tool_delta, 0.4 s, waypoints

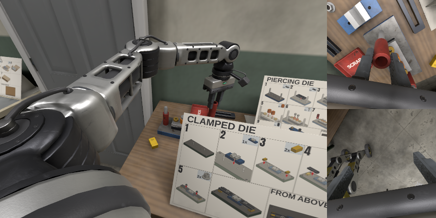R 493 151 -286, 0 100 0, 62 0 -79, 110. L 210 329 493, 0 100 0, -90 0 -44, 29. Base. Head 52 36. Camera 520, 0 58 81, 100 0 0

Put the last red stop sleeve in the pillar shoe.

R500500500 L500501544500500500471 B500500500 E500500
